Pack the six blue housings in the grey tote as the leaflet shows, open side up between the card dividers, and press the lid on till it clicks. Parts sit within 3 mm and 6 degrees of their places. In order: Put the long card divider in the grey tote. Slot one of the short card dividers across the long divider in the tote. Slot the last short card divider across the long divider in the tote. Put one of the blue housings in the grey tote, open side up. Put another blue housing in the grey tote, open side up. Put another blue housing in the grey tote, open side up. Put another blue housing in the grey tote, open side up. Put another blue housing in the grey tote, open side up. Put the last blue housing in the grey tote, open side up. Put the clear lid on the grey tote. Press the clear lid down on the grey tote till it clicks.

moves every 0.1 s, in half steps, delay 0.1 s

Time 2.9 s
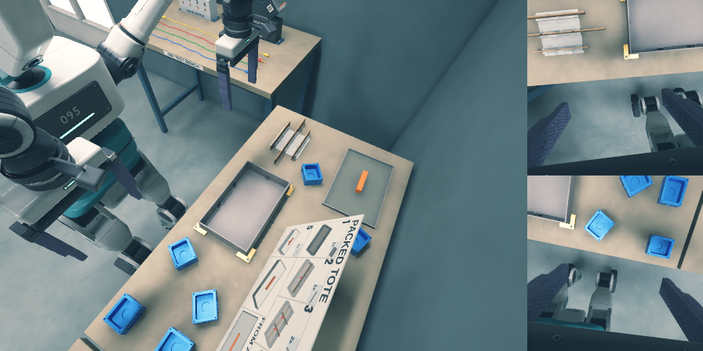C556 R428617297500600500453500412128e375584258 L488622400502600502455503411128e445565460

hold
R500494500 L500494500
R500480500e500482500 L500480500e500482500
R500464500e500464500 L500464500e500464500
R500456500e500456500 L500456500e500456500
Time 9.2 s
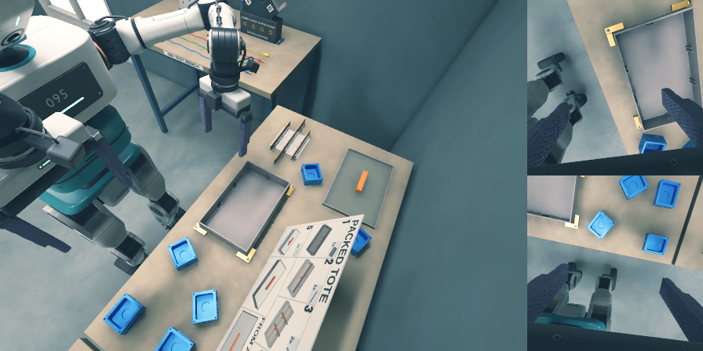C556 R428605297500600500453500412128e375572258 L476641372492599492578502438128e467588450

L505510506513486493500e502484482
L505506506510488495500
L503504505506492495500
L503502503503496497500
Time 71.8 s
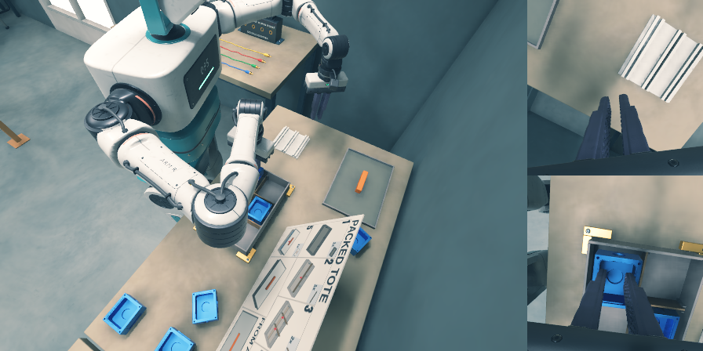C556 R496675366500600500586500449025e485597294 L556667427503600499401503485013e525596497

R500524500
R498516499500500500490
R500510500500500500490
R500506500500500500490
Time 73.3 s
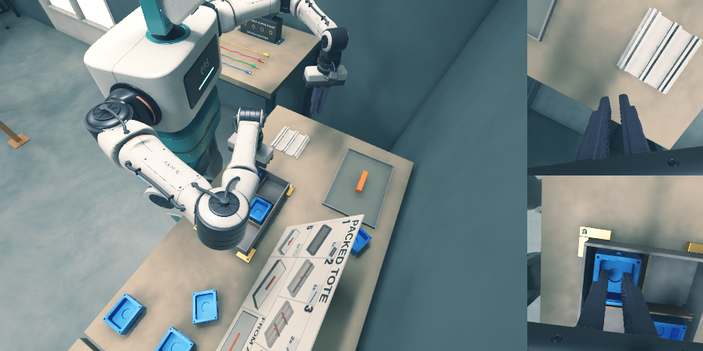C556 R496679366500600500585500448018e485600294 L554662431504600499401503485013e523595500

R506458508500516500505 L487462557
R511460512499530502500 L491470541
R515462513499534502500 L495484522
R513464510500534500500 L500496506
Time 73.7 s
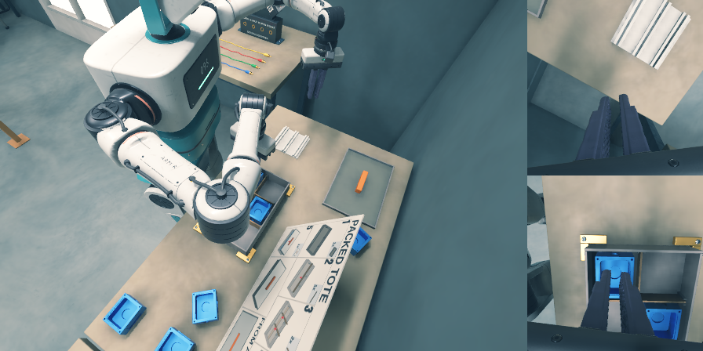C556 R497670368500600500576500435013e486595295 L552655442504600499401504485013e517593510

R510470507500526500500
R506480506500518500500
R505490504500510500500
hold
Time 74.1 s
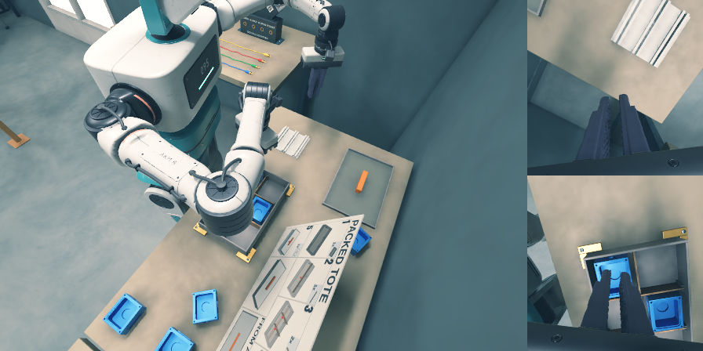C556 R499664369500600500564500423013e487592297 L552655442503600499401503485013e516593510

R500500500
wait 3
R500502500
R500506500 L501504498
hold
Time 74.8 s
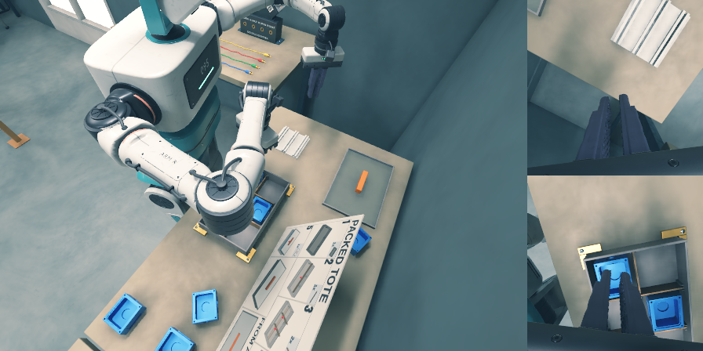C556 R499665369500600500563500422013e487592297 L552655442503600499401503485013e516593510

hold
hold
B499500500
B493500500
B485500500
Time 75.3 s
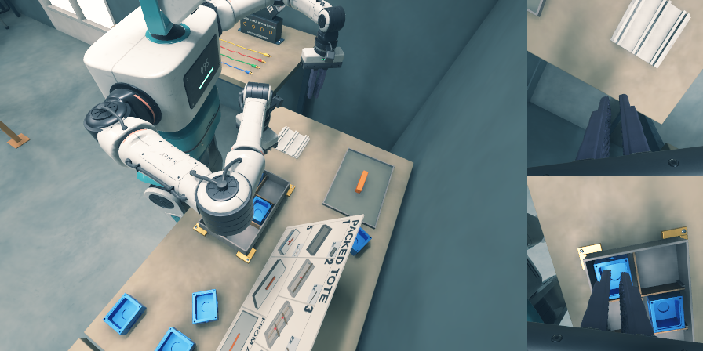C556 R499665370500600500563500422013e487592297 L552655442503600499401503485013e516593510

B484500500
B491500499
B498500493
B501500483
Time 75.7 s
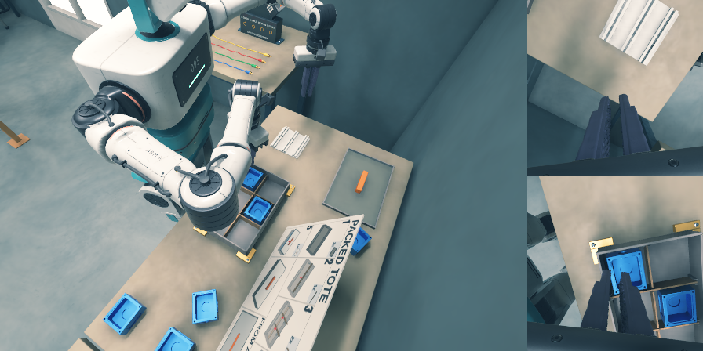C556 R493665371500600500563500422013e482592298 L546655443504600499401504485013e511593511

B501500472
R498494499 L499492497 B500500461
B500500452
R501498498 B500500443
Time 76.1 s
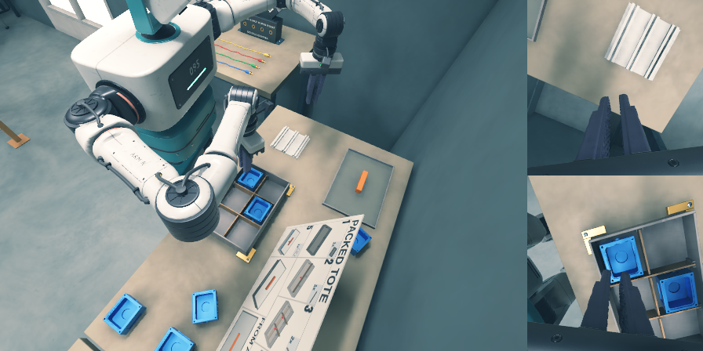C556 R490664364500600500555500417013e473592294 L550654431503600498400503495013e520593504

B500500436
B500500430
R498500499 L498500499 B500500426
B500500424
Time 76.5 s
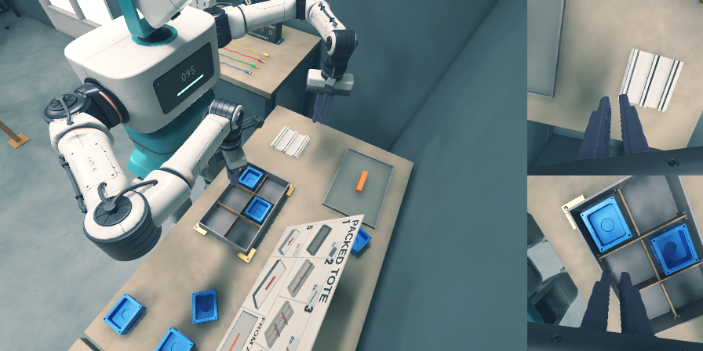C556 R480664352500600500537500407013e450592287 L552654405503600498401503515013e536593483

B500500423
B500500424
B500500426
B500500430
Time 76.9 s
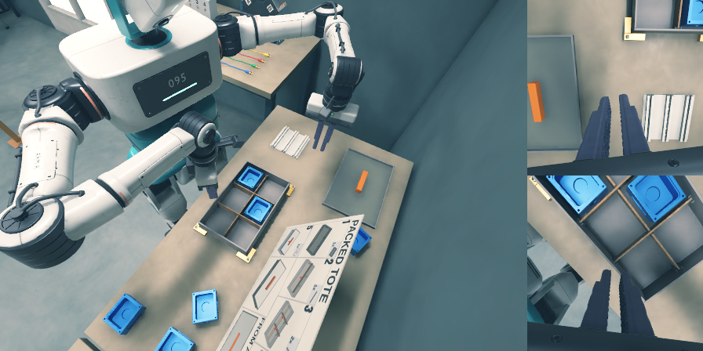C556 R465664340500600500514500401013e421592284 L548655375502600498407503538013e551593455

B500500435
L500500500 B500500443
B500500451
B500500461
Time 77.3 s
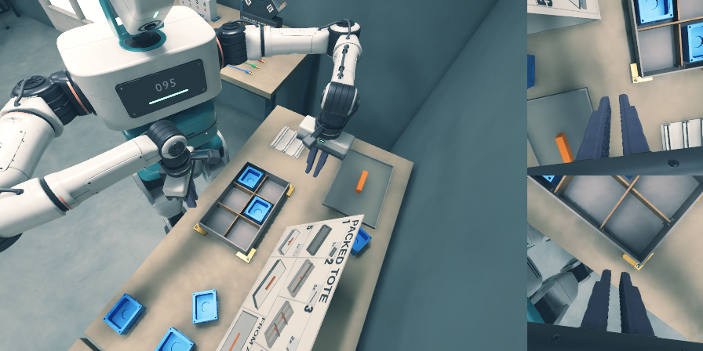C556 R452664333500600500495500400013e397592287 L540655352502600497416503555013e558593428

B500500471
R502500501 L501500503 B500500482
hold
R502504501 L501506503
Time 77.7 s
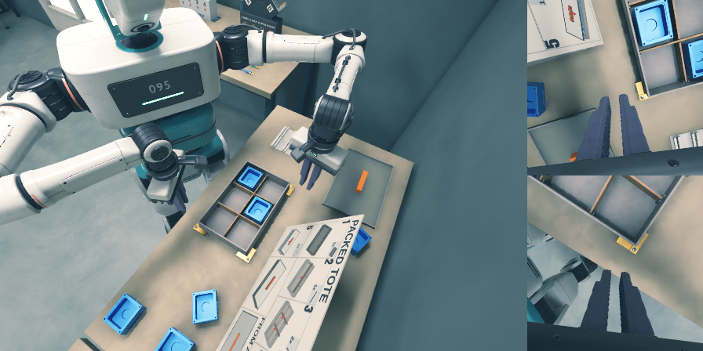C556 R446664331500600500488500401013e386592290 L535655343502600497421503561013e560593416

hold
hold
hold
R504498487500508500500 L500500500
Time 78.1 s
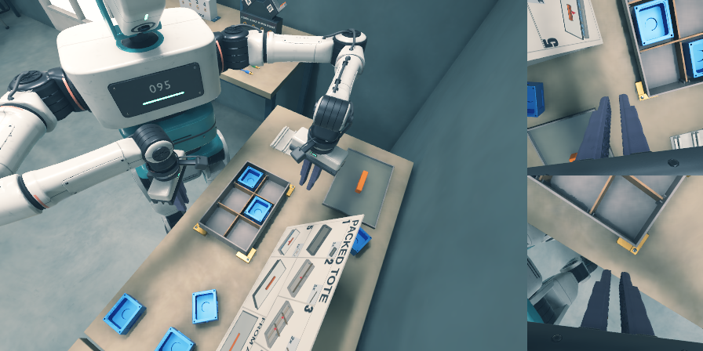C556 R447665331500600500488500401013e386592290 L536655344502600497421503561013e560593416

R509498471500518500500
R515502452500526500500
R518508441500532500500
R520508437500536500500
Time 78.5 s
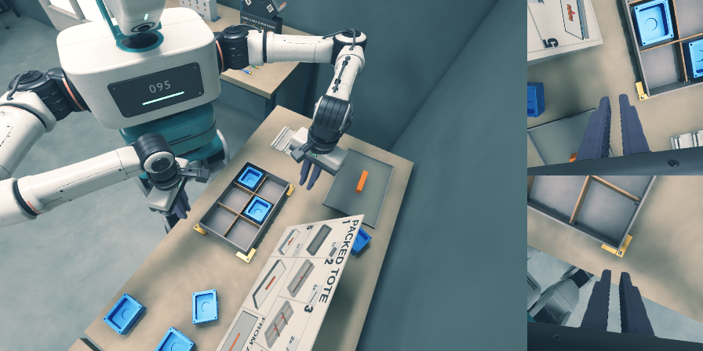C556 R449665324500600500473500404013e384593290 L536655344502600497421503561013e560593416

R520506437500538500500
R520508437498538499500
R520508437498538499500
R520508435498538499500
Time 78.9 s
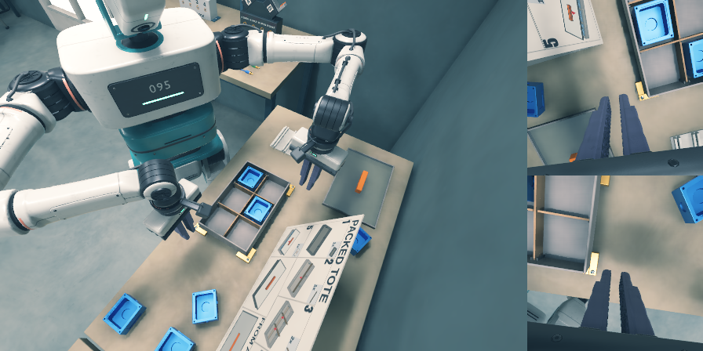C556 R453667310500600501447500415013e383594290 L536655344502600497421503561013e560593416

R520506435500538500500
R522504438500538500500
R522502438498538499500
R519502439498538499500e512496502
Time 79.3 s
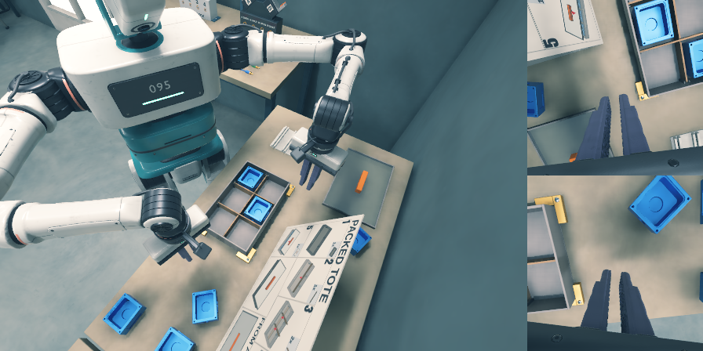C556 R457668297499600501424500435013e384596290 L536655344502600497421503561013e560593416

R519504439498538499500e516496501
R520504437498536499500
R520508435498536499500
R520510435498538499500
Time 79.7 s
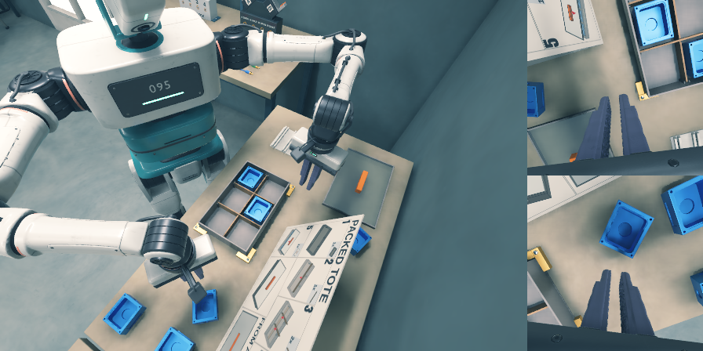C556 R462669283499600501409500459013e388596290 L536655344502600497421503561013e560593416

R521512440498536499500
R517510451498528499500
R511506464498518499500
R506502481499510497500
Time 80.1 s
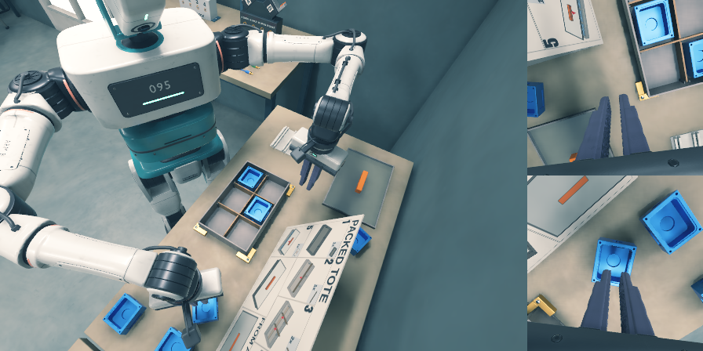C556 R466671272499600501402499482013e395598291 L536655344502600497421503561013e560593416

hold
hold
R500500500
R501502498
R504514499
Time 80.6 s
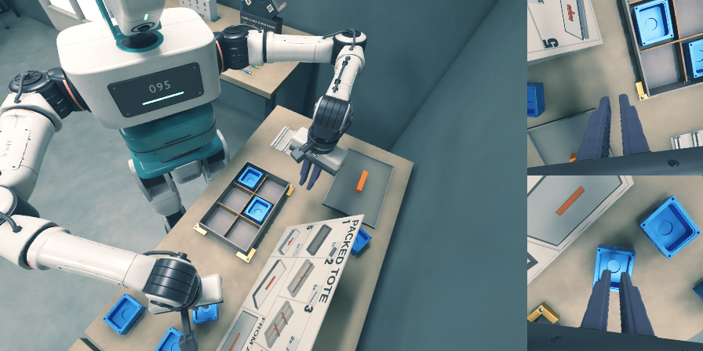C556 R466671270500600500401500485013e396598291 L536655344502600497421503561013e560593416

R506530500
R504540499499500502500
R503540499
R502534501
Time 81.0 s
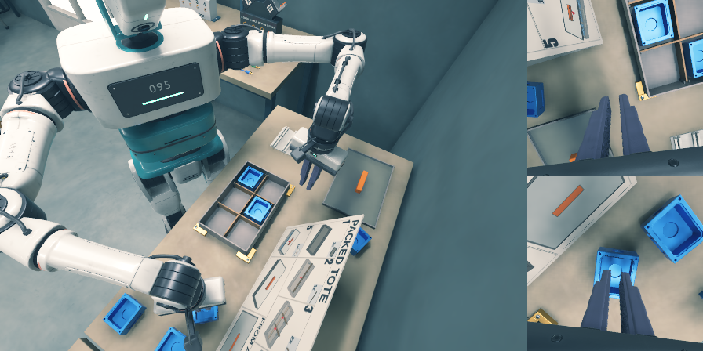C556 R467677270500600500401500485013e398601292 L536655344502600497421503561013e560593416

R500524500500500500517
R500514500
R500506500
hold
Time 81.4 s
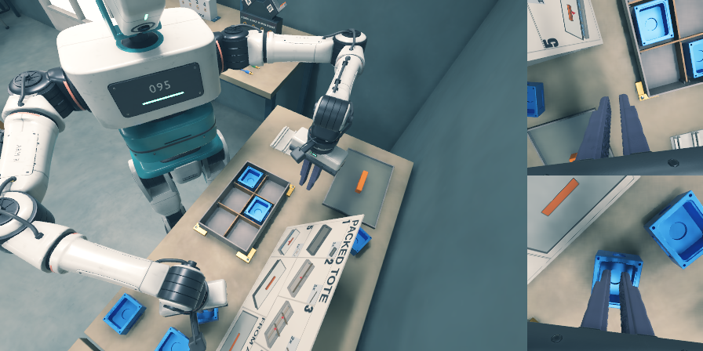C556 R467683270499600500401499485013e399604292 L536655344502600497421503561013e560593416

hold
hold
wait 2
R500496500
R500488500
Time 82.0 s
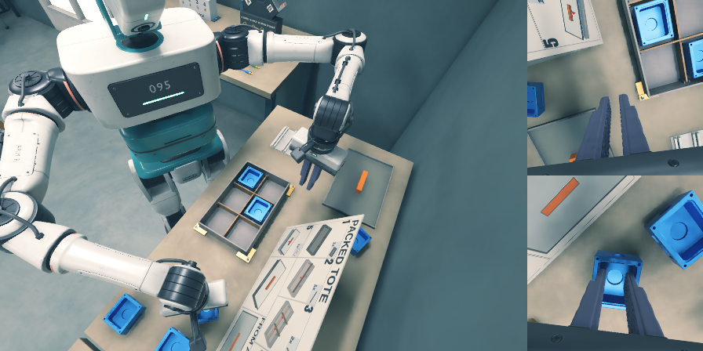C556 R467683270499600500401499485025e399604292 L536655344502600497421503561013e560593416

R497468501
R499448504
R503430516500506500500
R513422533500514500500
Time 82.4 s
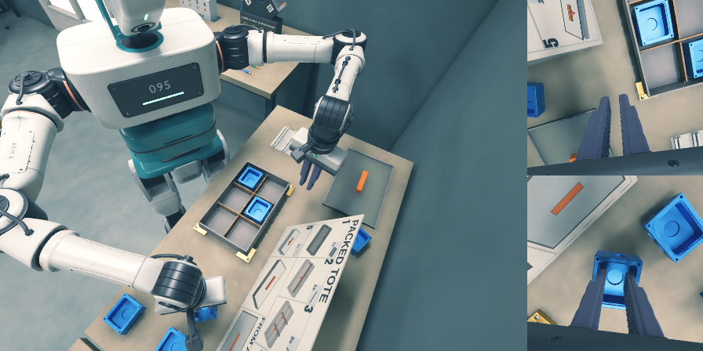C556 R467675271500600500401500485025e397601292 L536655344502600497421503561013e560593416

R525438560500524500500
R537464583500534500500
R540486592500538500500
R540496594500538500500e534486513
